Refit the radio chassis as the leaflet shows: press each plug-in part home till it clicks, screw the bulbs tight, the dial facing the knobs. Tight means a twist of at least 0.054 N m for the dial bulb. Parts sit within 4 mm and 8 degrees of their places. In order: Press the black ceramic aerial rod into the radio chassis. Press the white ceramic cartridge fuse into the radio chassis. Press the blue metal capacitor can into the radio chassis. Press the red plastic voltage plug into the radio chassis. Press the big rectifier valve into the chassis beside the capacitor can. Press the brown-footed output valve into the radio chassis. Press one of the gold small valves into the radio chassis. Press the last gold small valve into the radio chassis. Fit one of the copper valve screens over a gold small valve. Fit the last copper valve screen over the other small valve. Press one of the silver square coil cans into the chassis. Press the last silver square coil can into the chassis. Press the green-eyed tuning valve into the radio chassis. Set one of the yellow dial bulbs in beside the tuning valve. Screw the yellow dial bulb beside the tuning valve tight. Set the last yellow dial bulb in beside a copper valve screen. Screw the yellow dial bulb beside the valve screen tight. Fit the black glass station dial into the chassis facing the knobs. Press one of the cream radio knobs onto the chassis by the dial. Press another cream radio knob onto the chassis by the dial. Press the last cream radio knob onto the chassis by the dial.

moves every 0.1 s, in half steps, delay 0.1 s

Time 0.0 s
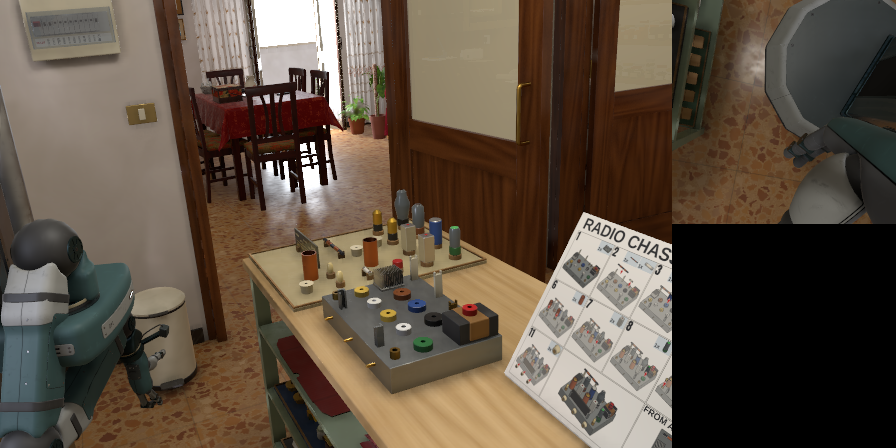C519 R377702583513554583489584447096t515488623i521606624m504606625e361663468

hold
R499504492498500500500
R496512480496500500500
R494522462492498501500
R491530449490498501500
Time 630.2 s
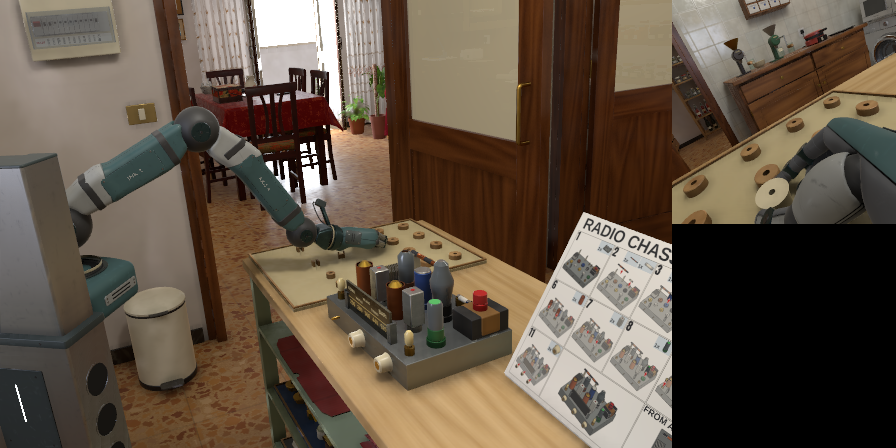C519 R517645641538546580590501457015t515526625i515568626m506544574e422553589

Rm500500497
Rt501511497i501489497m500500497
Rm500500497
Rt501510498m500500497
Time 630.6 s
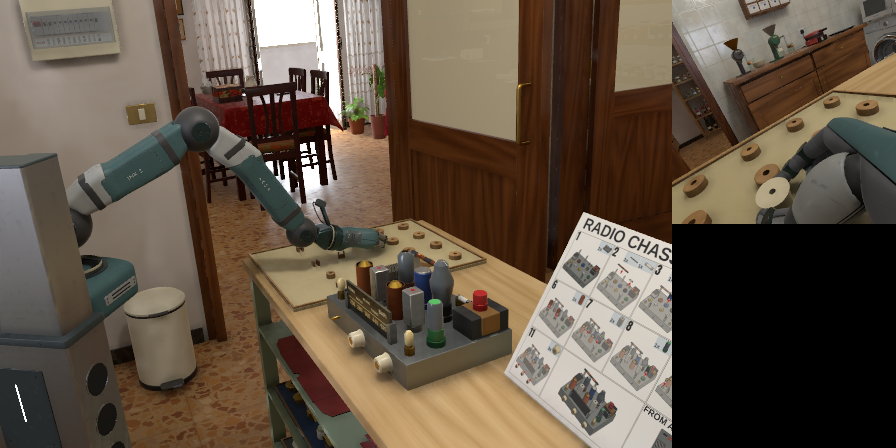C519 R517645641538546580590501457013t515527624i515567625m506544570e422553589

hold
Rm500500497
hold
R500498500m500500497
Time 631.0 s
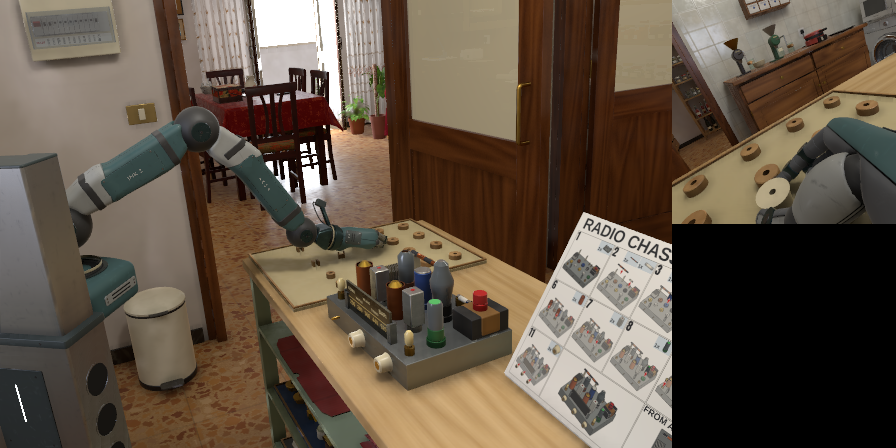C519 R517645641538546580590501457013t515527624i515567625m506544566e422553589

R500492500498500501500
R500484500494498502500m500501498
R499478498489496505500
R500474496483496507500
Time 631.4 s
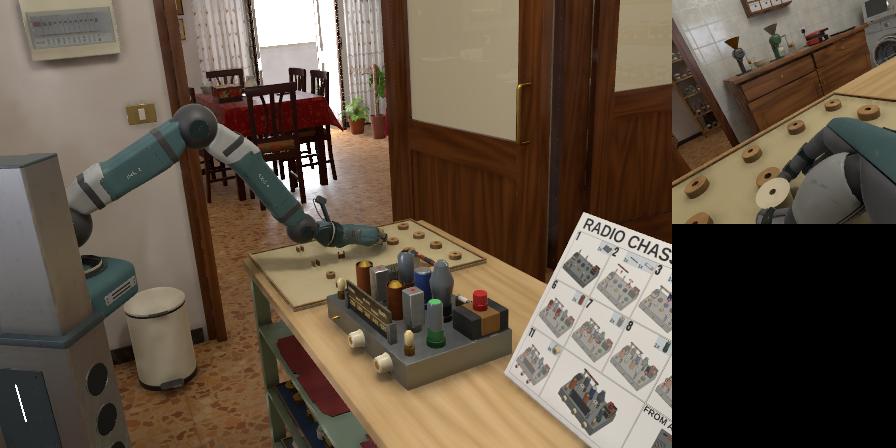C519 R517642641536550579591500458014t515527624i515567625m506545564e421550588

R501478491478494509500
R498484486474492511500
R497490482470490512500
R496492480469488513500
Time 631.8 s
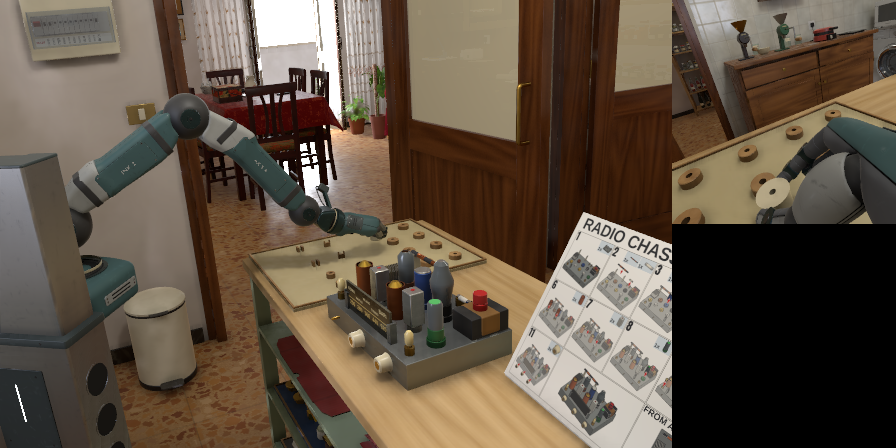C519 R516639638528566570593500463014t515527624i515567625m506545563e418544585

R496494480470488512500
R498494479471486514500
R498494479472486516500
R498496479472484516500
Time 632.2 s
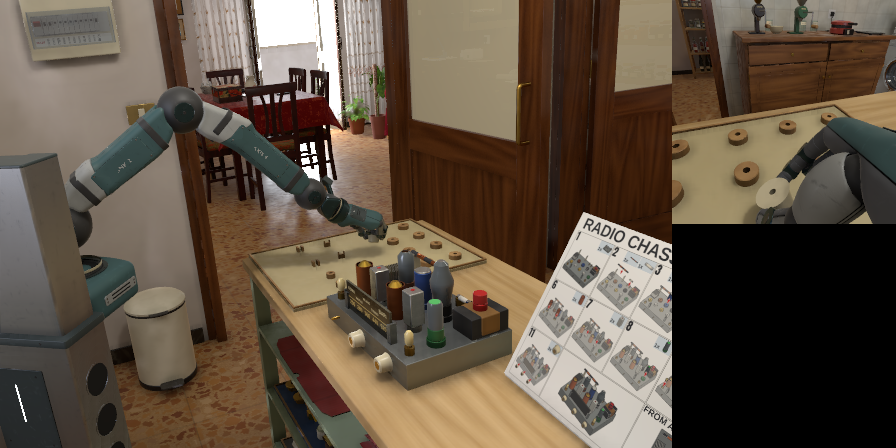C519 R515639633514582556596503472014t515527624i515567625m506545563e416541583

R498496479474484515500
R498496479476484515500
R499496481476482516500
R499496481476482516500
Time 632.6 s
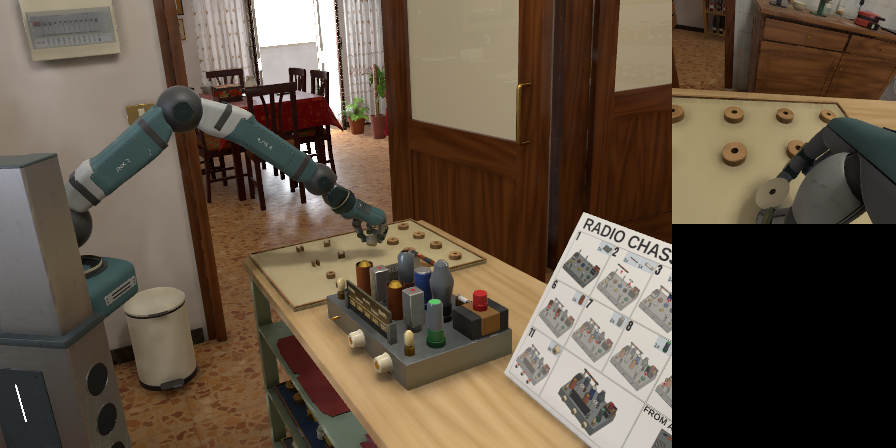C519 R514638628497592540598510483014t515527624i515567625m506545563e417541582

R498496479477480518500
R498496479477480518500
R498496479479480517500
R498498479482480518500
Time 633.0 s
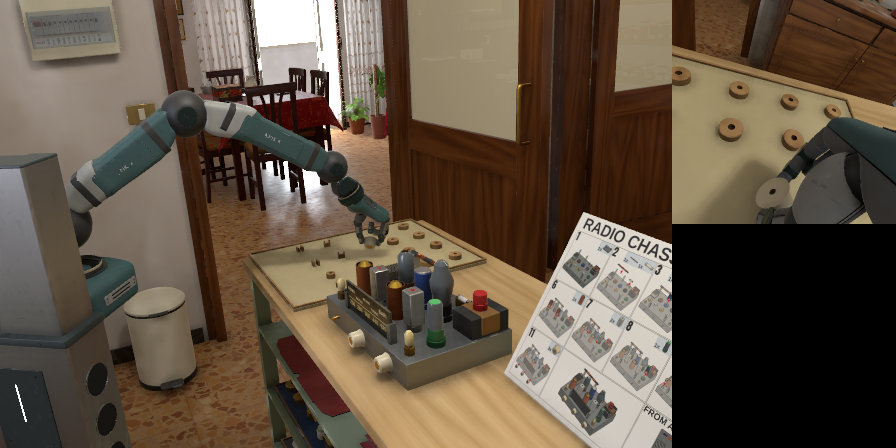C519 R513638623480595523598521496014t515527624i515567625m506545563e419545581

R497500477482478518500
R497504477484478518500
R497512477487484516500
R498518479492488512500
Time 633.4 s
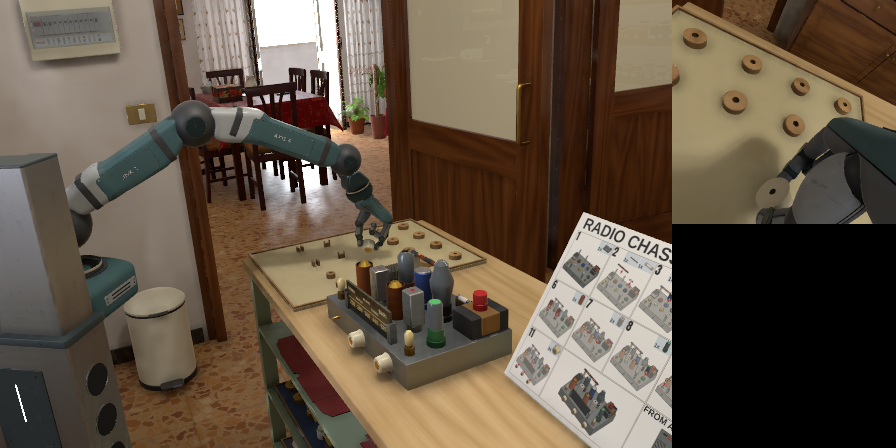C519 R511639618466594507594534506014t515527624i515567625m506545563e423551581

R498518484494492507500
R495512489497496503500
R496506495
R499502498
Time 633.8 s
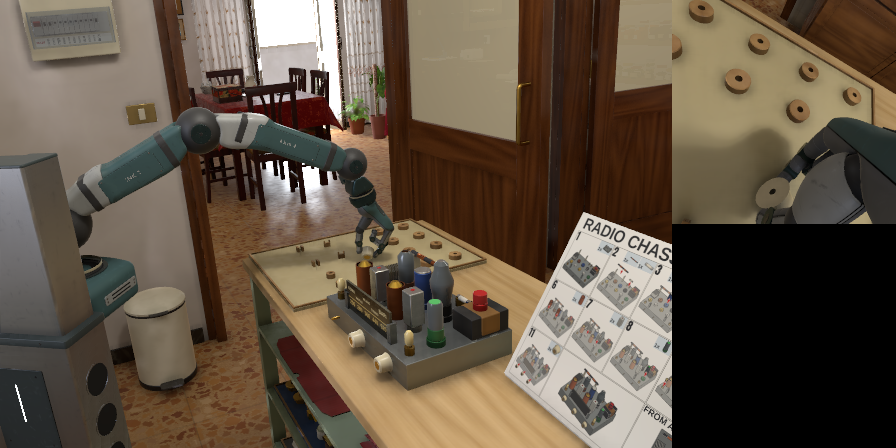C519 R511642615462592504592537509014t515527624i515567625m506545563e425553581

hold
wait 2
R500502500
hold
R500504500
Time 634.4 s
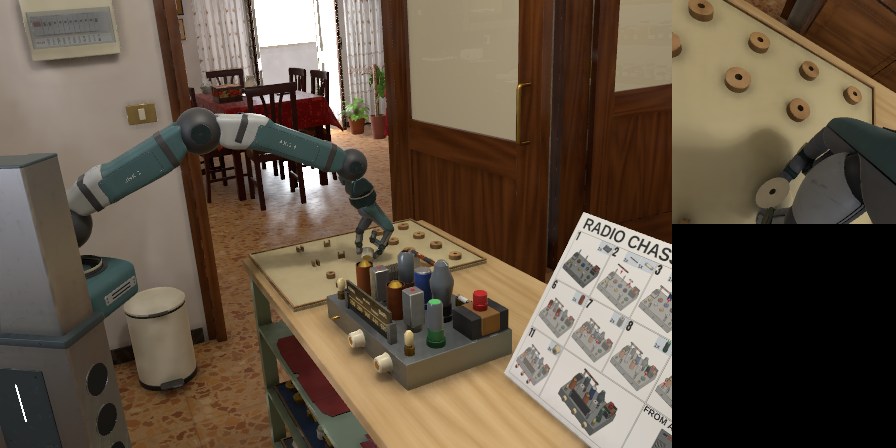C519 R511642615462592504592537509014t515527624i515567625m506545563e425553581

hold
R500504500
hold
R501502502
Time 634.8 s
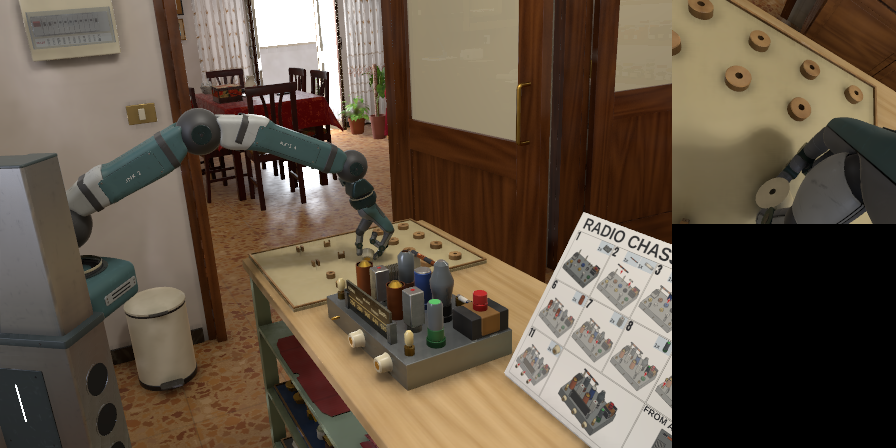C519 R511643615462592504592537509014t515527624i515567625m506545563e425553581

R501502502
R498502501
hold
R500502500
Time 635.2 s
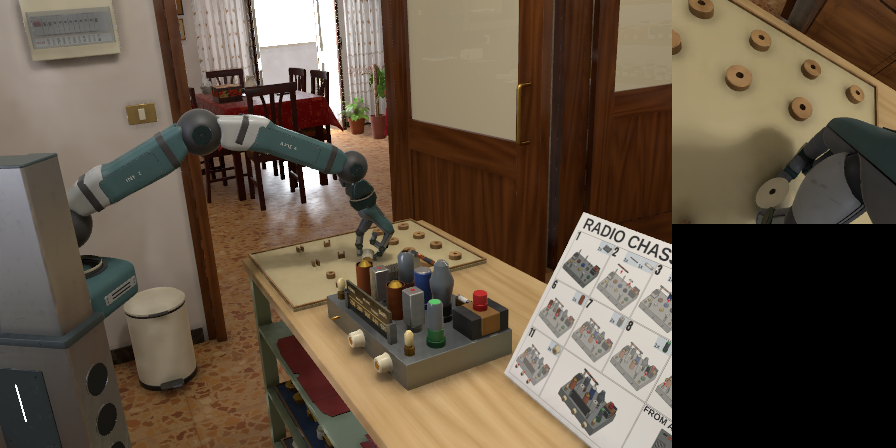C519 R511643615462592504592537509014t515527624i515567625m506545563e425553581

hold
hold
R500502500
hold
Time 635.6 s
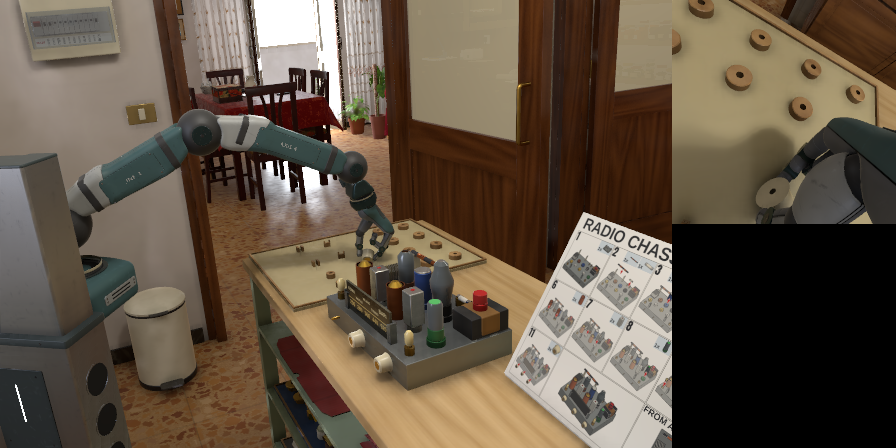C519 R511643615462592504592537509014t515527624i515566625m506545563e425554581

R500500500
hold
hold
hold
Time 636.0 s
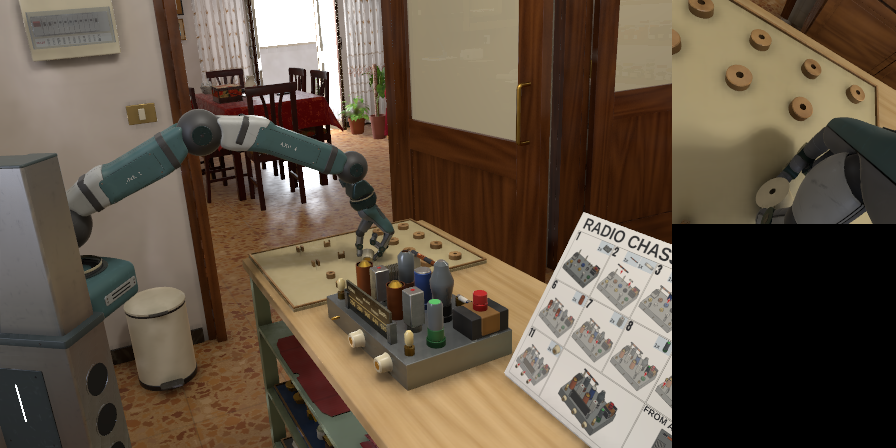C519 R511643615462592504592537509014t515527624i515566625m506545563e425554581

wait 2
Rt500510498i501491498m500500499
Rt500504499i501496499
Rt500499500i500501500m500500501
Rt500497500i500503500m500500501
Rt500496500i500504500
Rt500494500i500506500m500499503
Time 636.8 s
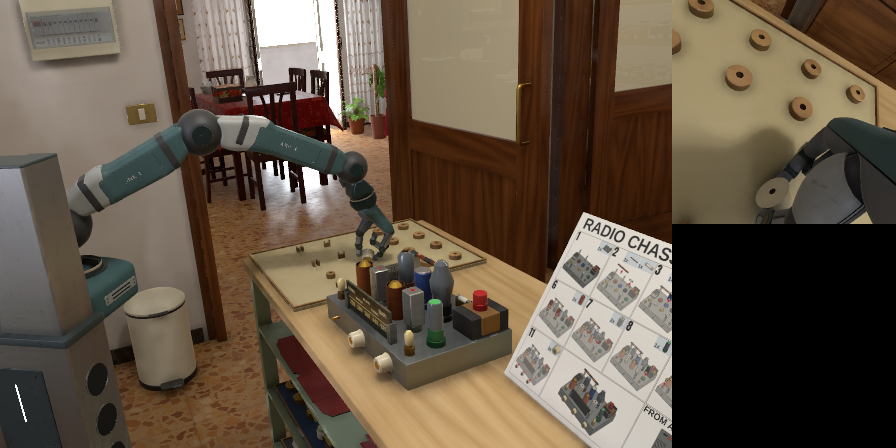C519 R511644615462592504592537509017t515525624i515569625m506545564e425554581

Rt500496500i500504500m500499507
Ri500504500m500499507
Rm500500506
Ri500503501m500500504
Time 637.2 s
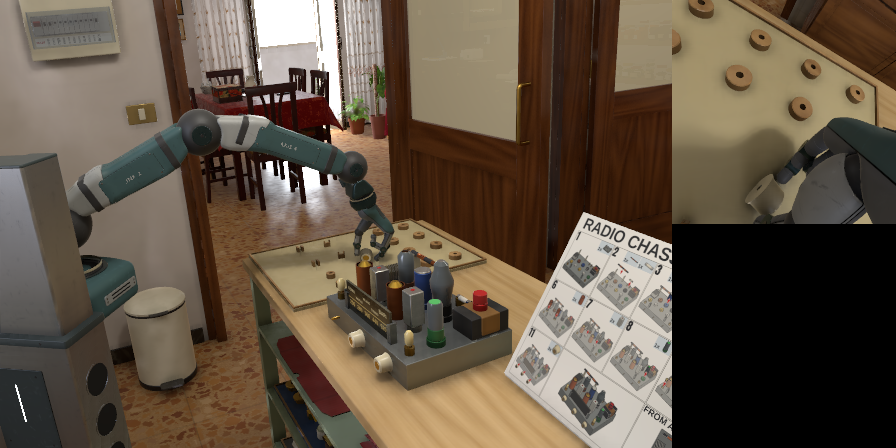C519 R511643615462593504592537509022t515520624i515572625m506543571e425554581

Ri500503501
Ri500504501
Rm500500501
Ri499504500
R500502500501500497500
R497502499503502492500
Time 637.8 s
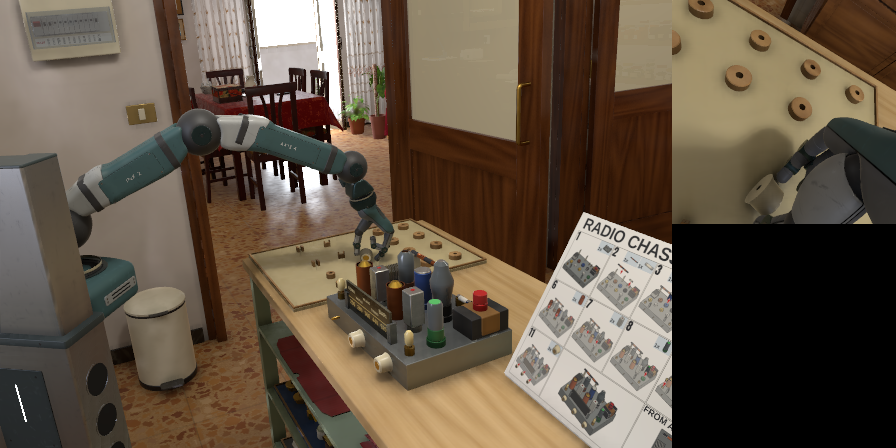C519 R511643615463593504592537509023t515520624i515573625m506543574e425553581

R496502500507504486500
R496502500508506484500i499504501
R496502500509508481500
R495502498510508478500i500502500
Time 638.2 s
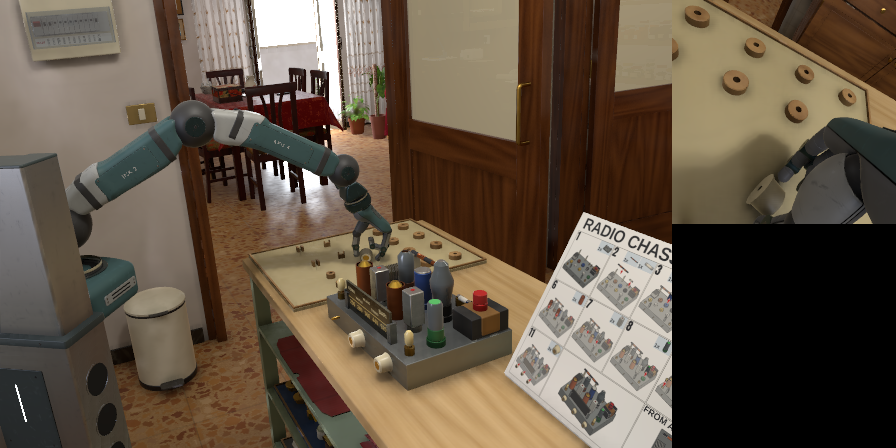C519 R511644615473596509596526507024t515520624i515575626m506543574e421546580

R493502499511508476500
R493502499511508476500i500499500
R493500499511506476500i500498500
R493502499511506476500i500497500
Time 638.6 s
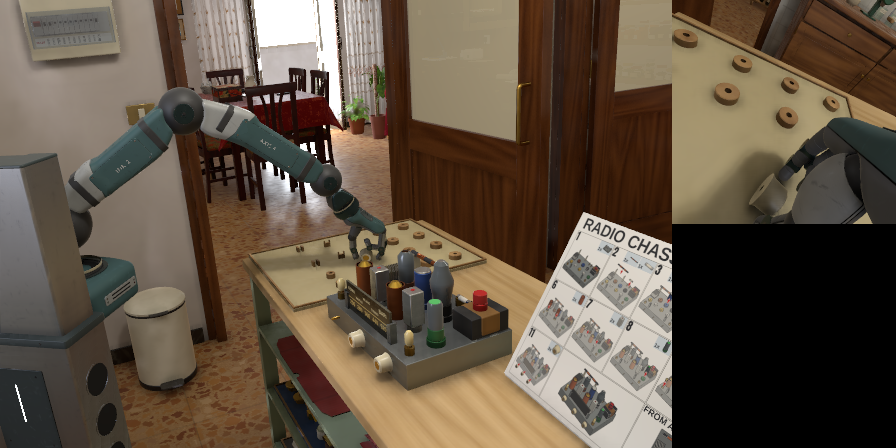C519 R510644615491598519600509503025t515520624i515576626m506543574e417540578

R494502500514508477500
R496502500515508479500
R496502500513506479500
R496502500511504480500
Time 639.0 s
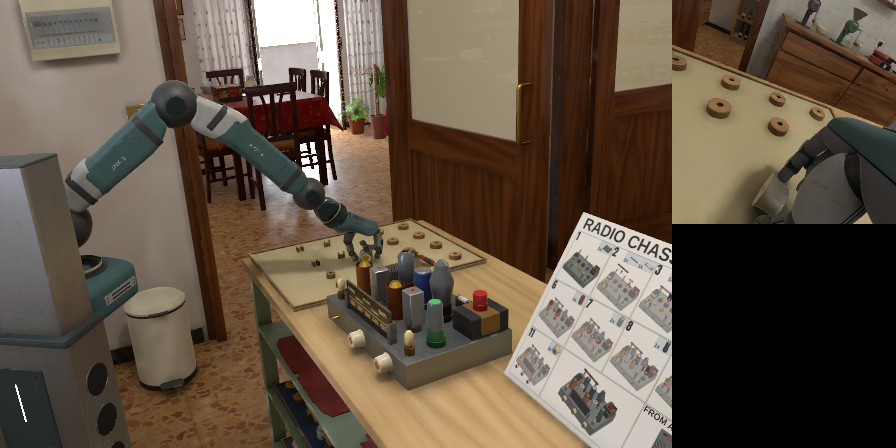C519 R509644615509595529600491498024t515520624i515574626m506543574e415537578

R496502500508504484500
R496502500508504488500
R497502499505502491500
hold
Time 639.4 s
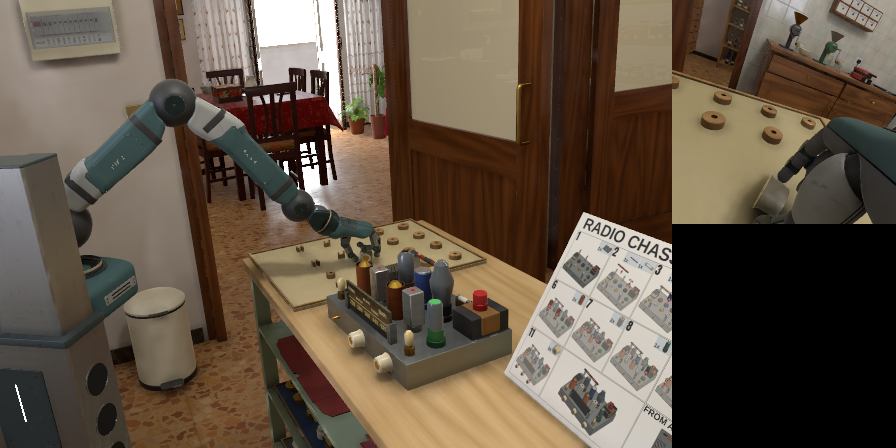C519 R509644615520592535598480494023t515520624i515574626m506543574e415537577

R500504500t500499500
hold
Rt500501501i500496500
Rt500504501i500494500
R501502502t500504500i500494500
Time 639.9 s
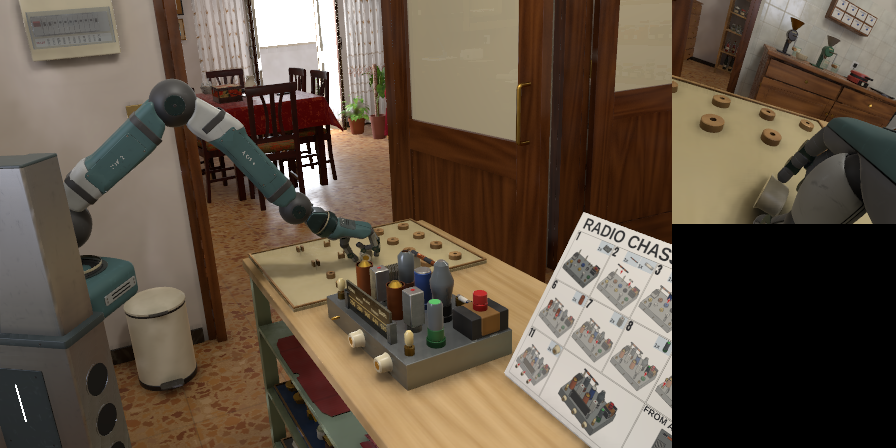C519 R509644615521591535598479494022t515521625i515572626m506543574e415537577

Rt500506500i500493500
Rt500506500i501493500
Ri501493500
Rt500503499i501496499
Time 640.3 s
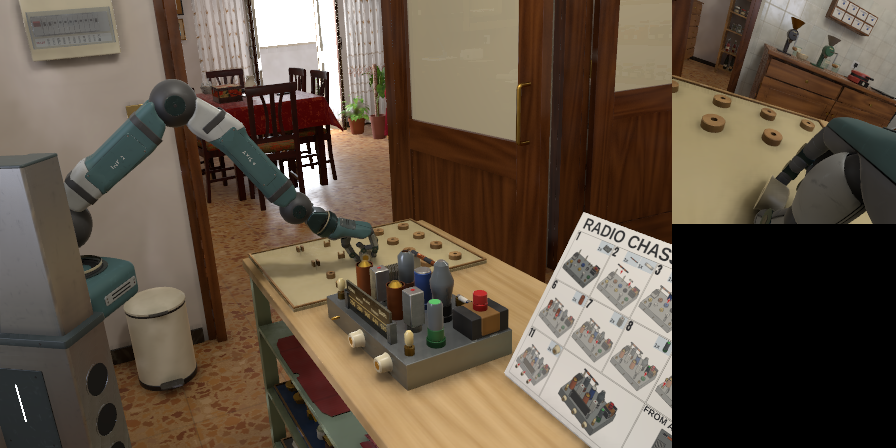C519 R509644616521591535598480494014t516526625i515566626m506543574e415537578

Rt500507498i501493498m500500498
Rt500510497i501490497m500500497
Rt500507498i500493498m500500497
Rt500504499i500496499m500500497
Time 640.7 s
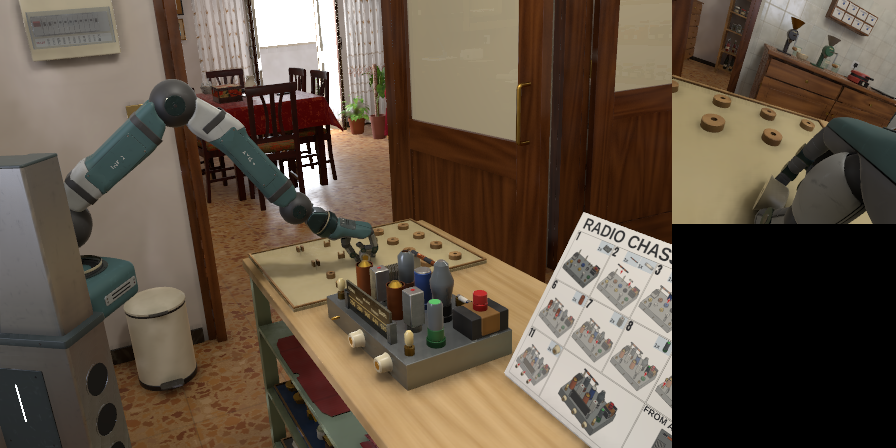C519 R509644616521591535598480494013t516526624i515565626m506544572e415537578

Rm500500497
Rt500505499m500500497
Ri501495499m500500497
R499492498
R498480494501502502500
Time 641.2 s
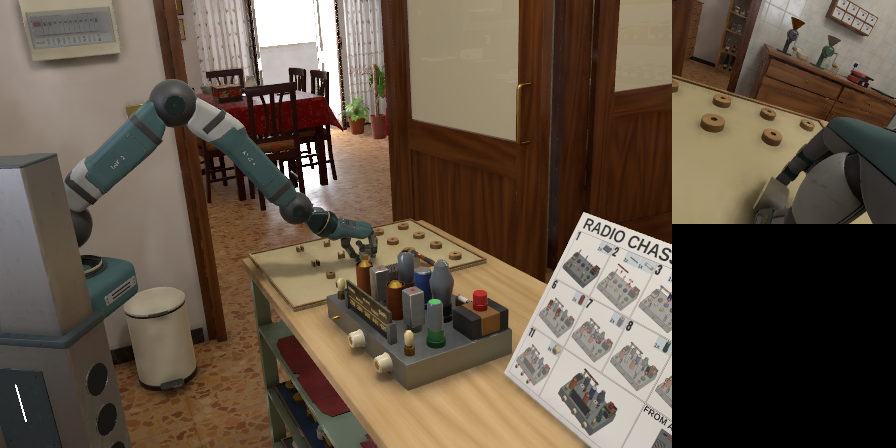C519 R509644616521591535598480494014t515526624i515565626m507544568e415537577

R495464487502504506500
R490452480501506508500
R477458462501510513500
R463474442502514516500
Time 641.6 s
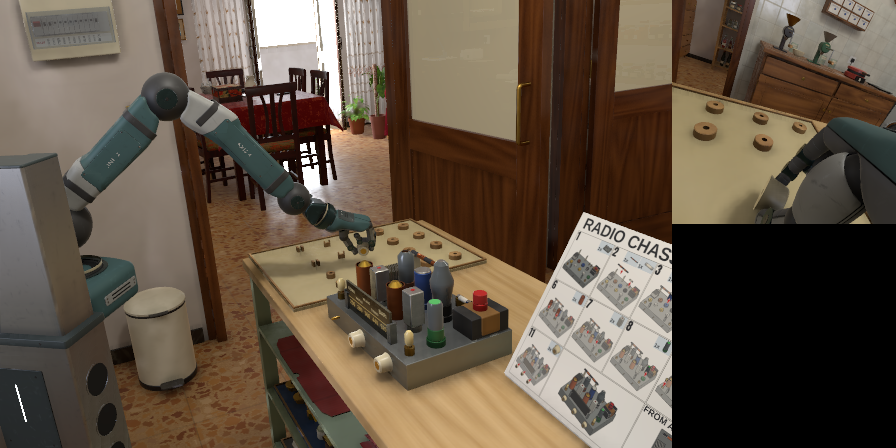C519 R507636612518592535598484491013t515526624i515565626m507544567e409530574

R455486428505518517500t501506499m500500499
R453494424506522519500t501507499i501493498m500501499
R453496424504522520500t501508498i501492497m500501498
R450498423504522520500t501509498i501491497m500501498
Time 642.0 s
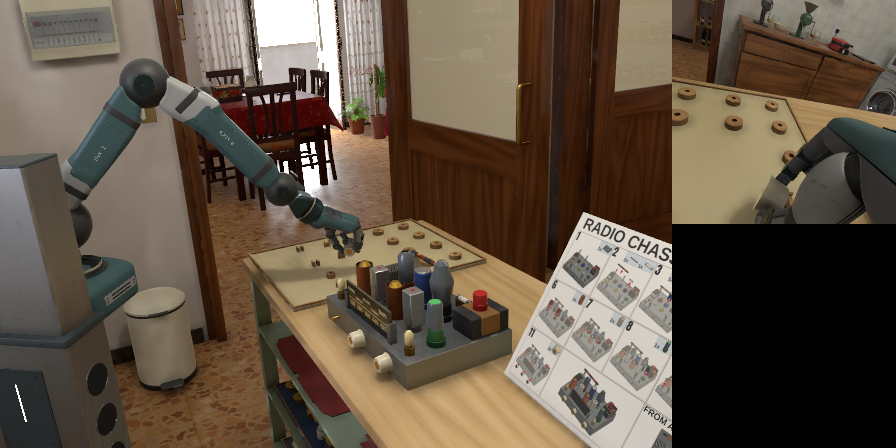C519 R497634597511592537597498476013t516526625i516564626m507544566e402523568

R450498423504524520500t501511497i501490497m500500498
R453496424506524519500t501512497m500500498
R454496426506524519500i501489497
R454496426506524519500
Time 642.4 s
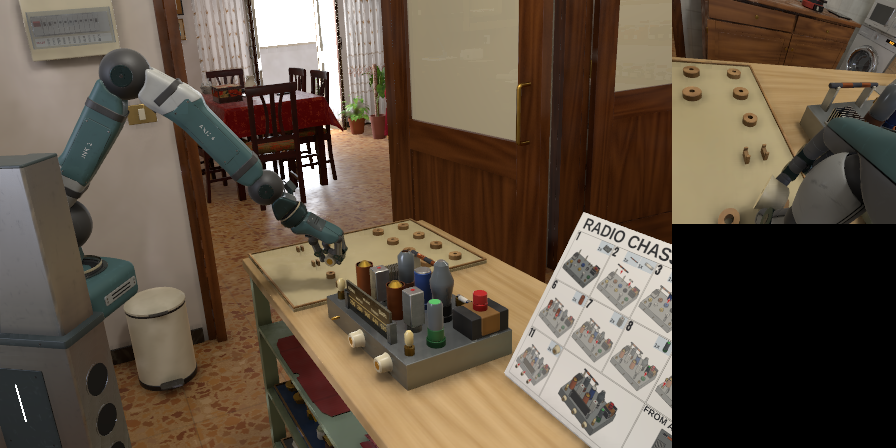C519 R486633582505592539591512460013t516526624i515564625m507545563e395518562

R458498426505526517500
R465502426505526517500
R471504425505526517500
R479506424504526516500
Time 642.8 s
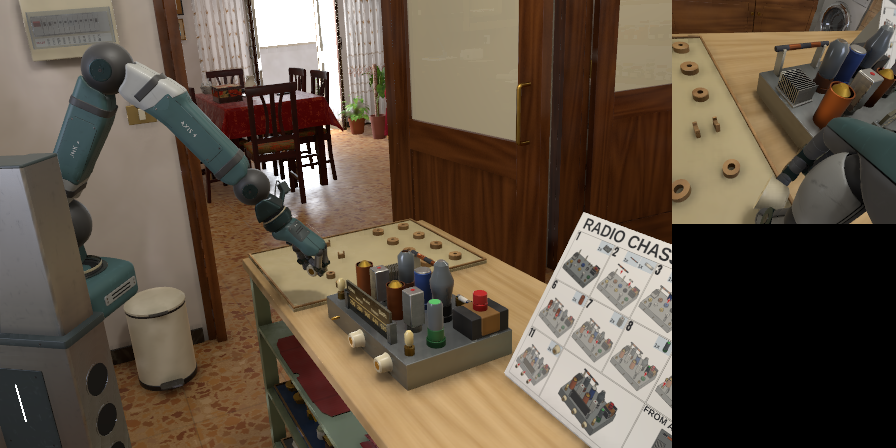C519 R478633567502590543579525444013t516526624i515564625m507545563e390515557

R485508424506528515500
R492510423506528515500
R494512424505526513500
R495512426505526513500
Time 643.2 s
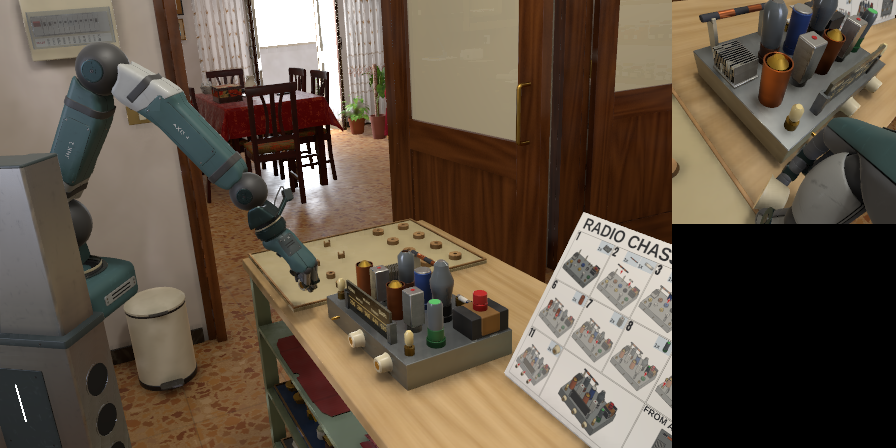C519 R475634552501589547563536431013t516526624i515564625m507545563e392516552

R503518425505528511500t501510498i502491498
R515524422506528510500t501512497i502489497
R528528432505522507500t501510498i502490498
R534526447503516503500t501509498i501491498
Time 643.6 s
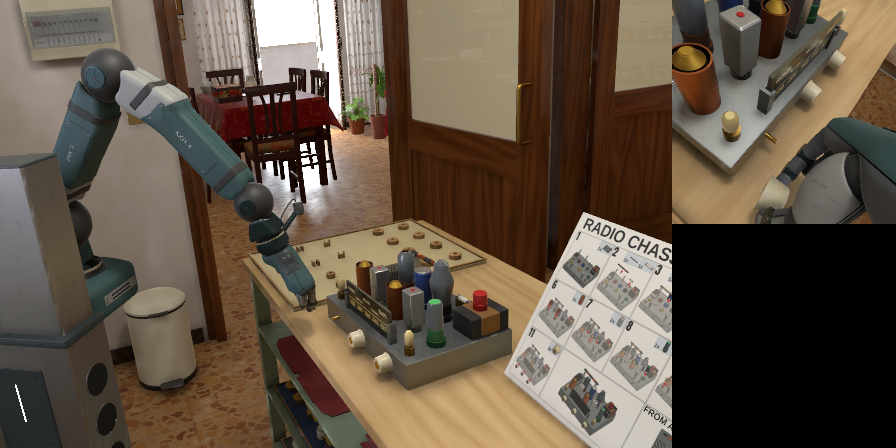C519 R477639536504586550544543422013t516527624i516564625m507545563e398521546

R529522462501512502500t501510498
R523516473501508502500t501508498i501493498
R515510483t500505499i500495499
Rm500500501
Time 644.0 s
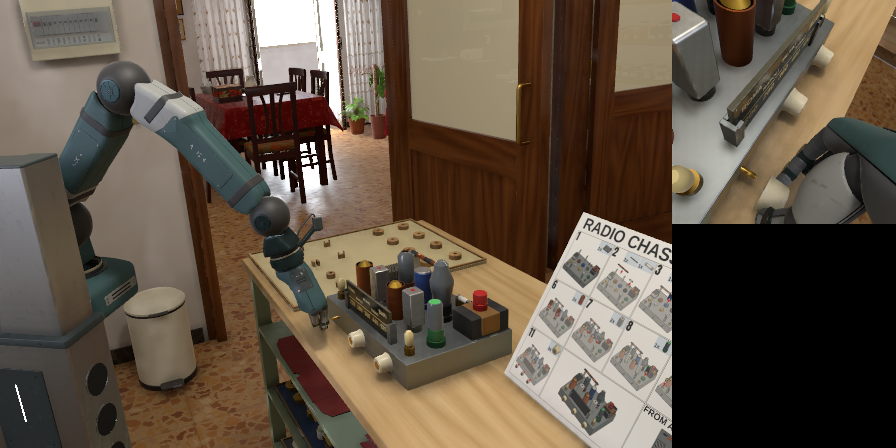C519 R483643529506586551537546419013t516526624i515565625m507545563e404526542

R499500498499500498500m500500502
hold
hold
R503498501499500498500
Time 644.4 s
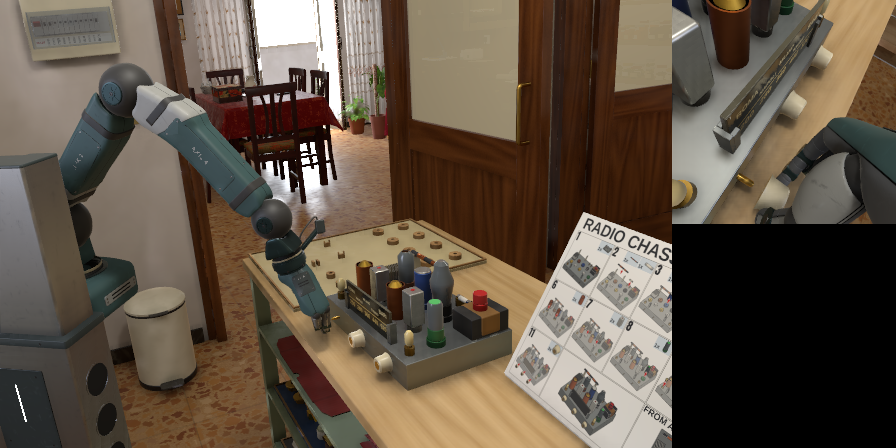C519 R483643529507586551537545419014t516526624i515565626m507545565e404525542

R505498502498498494500
R506498504497498493500
R507498506497498493500
R504498505
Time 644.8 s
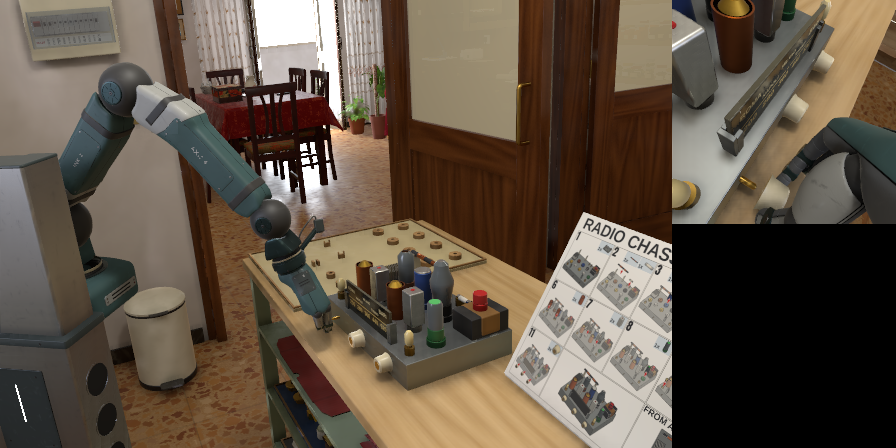C519 R485643529509586550540543419014t516526624i515565626m507545565e404525543

R504500505499500498500
R506500504
R505500502
R505500502500500500500
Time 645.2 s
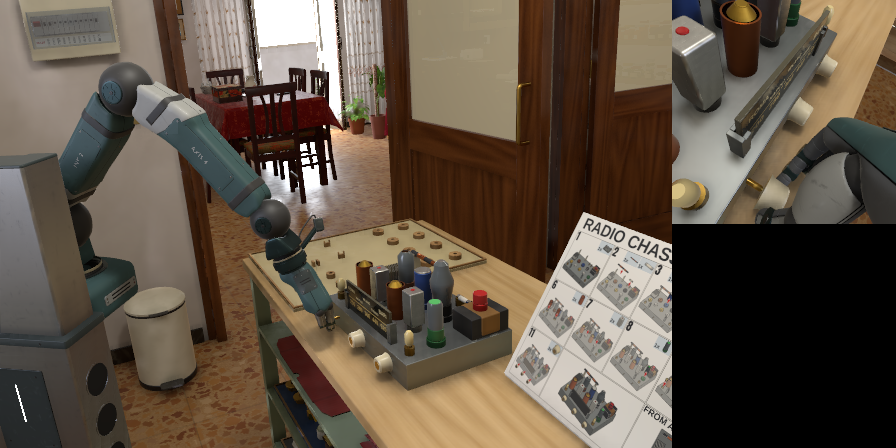C519 R486643530511586550541542419014t516526624i515565626m507545565e404525543

R505500502
R506500504
R506500504
R505500502
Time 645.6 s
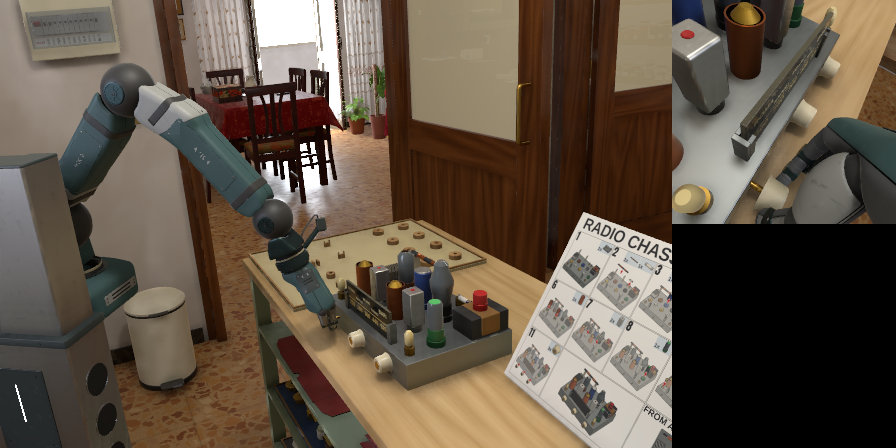C519 R487643531511586550541542419013t515527624i515565626m507545565e405526543

R505500502
R506500504
R504500505500500500500
R503500503
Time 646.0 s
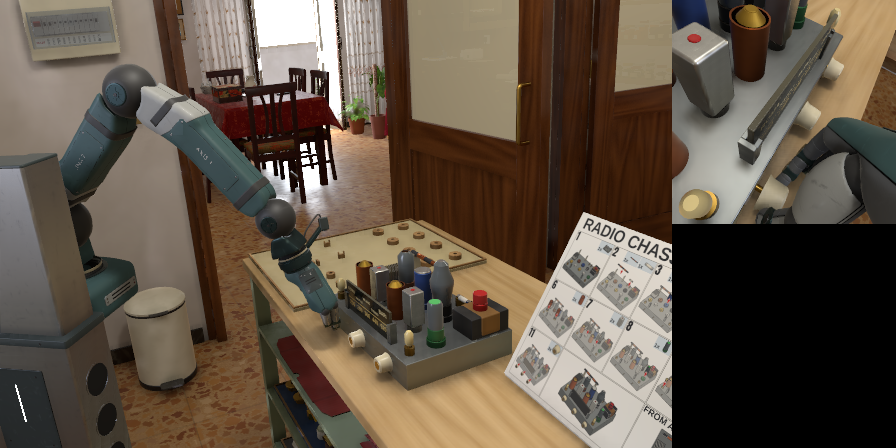C519 R488643531511586550541542419013t515527624i515565626m507545565e405526544

R505498502
R506498504
hold
R503500503500500500500
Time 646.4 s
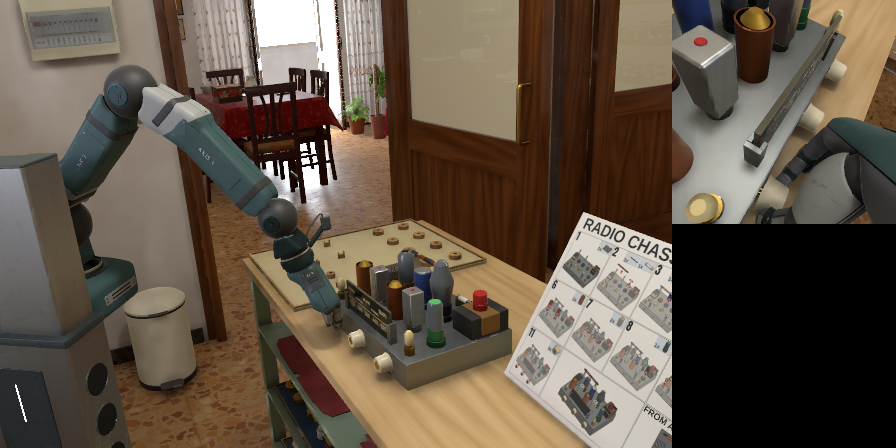C519 R489643532510586550541542419013t515527624i515565626m507545565e406527544

hold
R503500503t501505499i501493498m500500501
R505500502t502506499i502492498
Rt502507498i501490497m500500499
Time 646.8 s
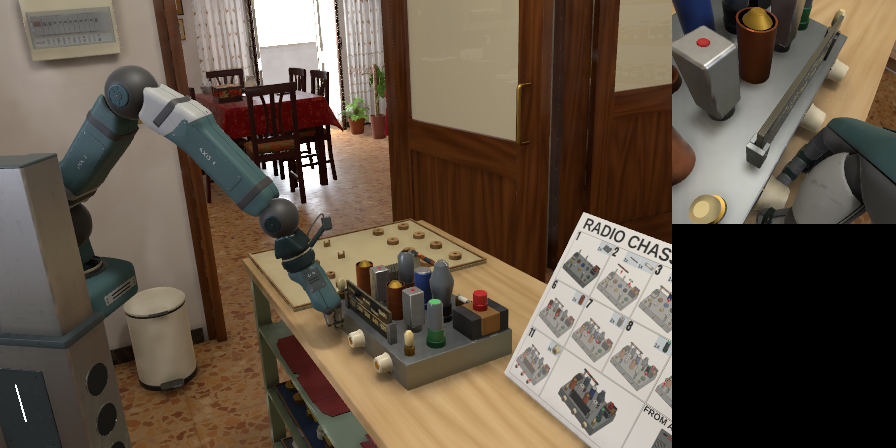C519 R489643532510586550541542419013t515527624i515565626m507545565e406527544

R500500500t503509498i502489497
R498500501m500500498
Ri501491498
hold
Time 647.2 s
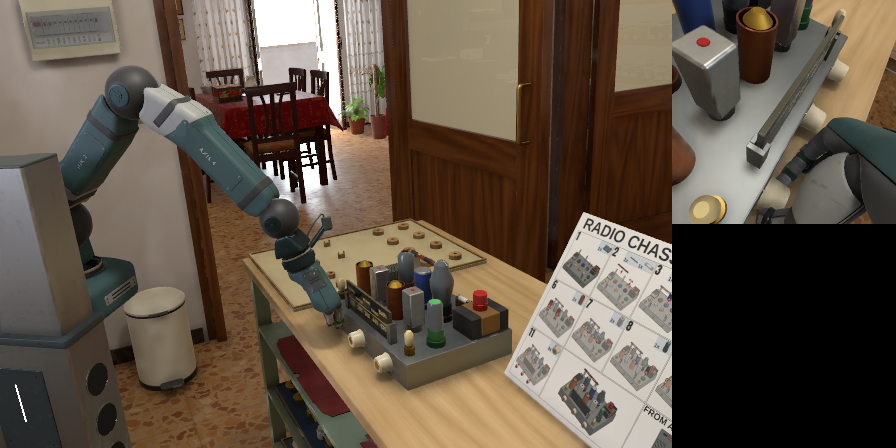C519 R489643532510586550541542419012t515527624i515564625m507545564e406527544

hold
hold
Rt501504499i501495499
Rt500499500i500499500
Rt500498500i500502500
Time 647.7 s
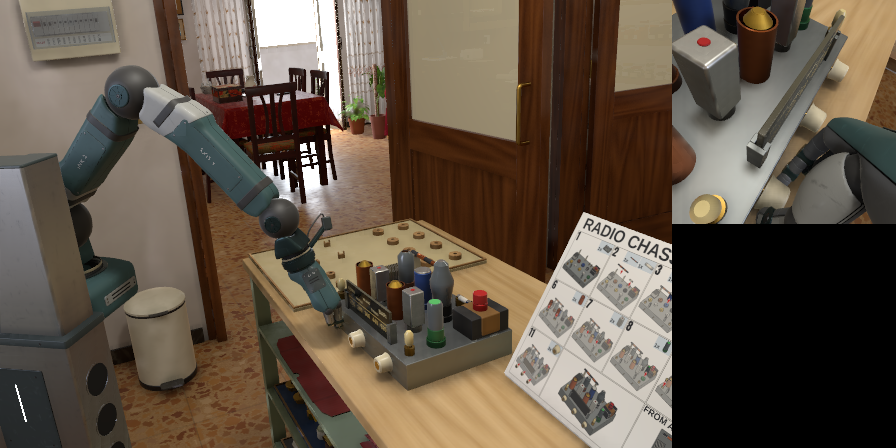C519 R489643532510586550541542419013t516527624i515565626m507545563e406527544

Rt500496500i500504500
Rt500494500i500508499m500500502
Rm500500506
Rt500498500i500504500m500498507
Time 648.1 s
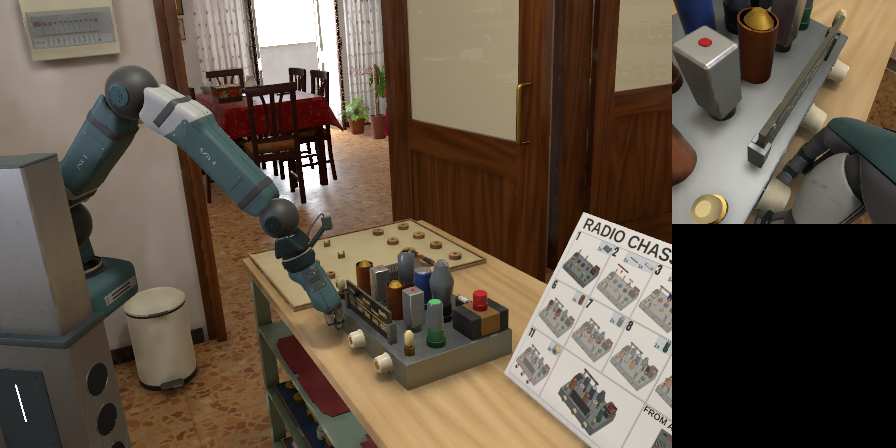C519 R489643532510586550541542419021t515522624i515571625m507544564e406527544

Rm499499507
Rm499500505
Ri500499500
Rm500500502
